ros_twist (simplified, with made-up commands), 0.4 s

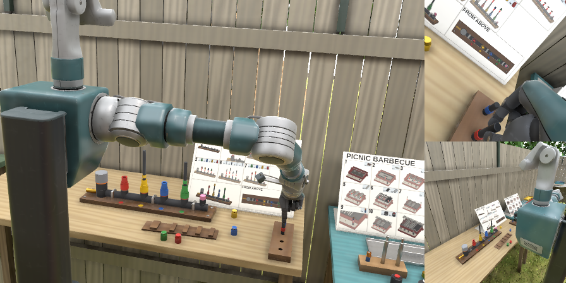R 440 -548 81, 0 0 -100, 100 1 0, 0, tips 15 36 124, 16 57 125, 7 44 68, -10 40 61, -21 40 55. Base. Camera -869 -568 745, 93 20 -30, 22 -97 5

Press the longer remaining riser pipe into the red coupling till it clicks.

twist: {linear: {x: 0.001, y: -0.001, z: 0.067}, angular: {x: 0.00, y: 0.00, z: 0.00}}
gripper: {position: 0.000}
thumb: {thumb_x: 0.000, thumb_y: 0.000, thumb_z: 0.000}
index: {index_x: 0.000, index_y: 0.000, index_z: 0.000}
middle: {middle_x: 0.000, middle_y: 0.000, middle_z: -0.008}
ring: {ring_x: 0.000, ring_y: 0.003, ring_z: -0.006}
little: {little_x: -0.001, little_y: 0.000, little_z: -0.006}
cmd_vel: {linear: {x: 0.000, y: 0.000}, angular: {z: 0.000}}
